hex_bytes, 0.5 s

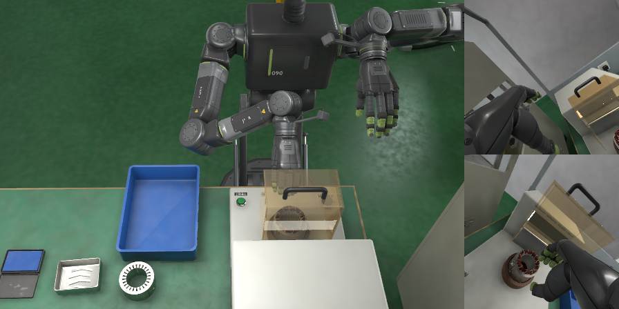R 165 1015 720, 0 98 -18, 2 -18 -98, 46, tips 15 16 124, 21 77 125, 4 78 125, -12 78 122, -28 80 109. L 313 752 709, 0 91 -42, -2 42 91, 96, tips 15 12 123, 21 -104 125, 4 -106 125, -13 -107 121, -27 -103 103. Camera 1178, 1 78 63, 100 -1 0

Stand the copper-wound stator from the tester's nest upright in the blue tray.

821C15A7093A80A8078458008008008008008008008008008008008008008008007FF7FC804800800800000800800800800800800800800800800800800800800800
